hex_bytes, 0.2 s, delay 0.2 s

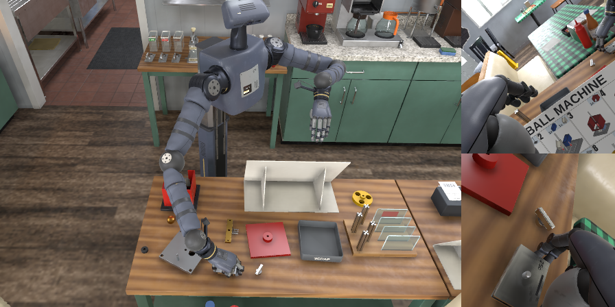R -2 1193 720, 0 100 0, 100 0 -10, 67, tips 15 5 125, 24 87 125, 6 86 125, -10 40 60, -21 40 54. L 348 882 1162, -8 96 -25, 10 26 96, 96, tips 15 12 123, 21 -106 124, 4 -106 125, -13 -107 122, -28 -104 102. Base. Camera 2000, 1 65 76, 100 -1 0

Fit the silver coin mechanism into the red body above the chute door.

80A8056EF7FD7ED7FF7478008008008008008008008008008018067F2800800800800800800800800800000800800800800800800800800800800800800800800800800800800
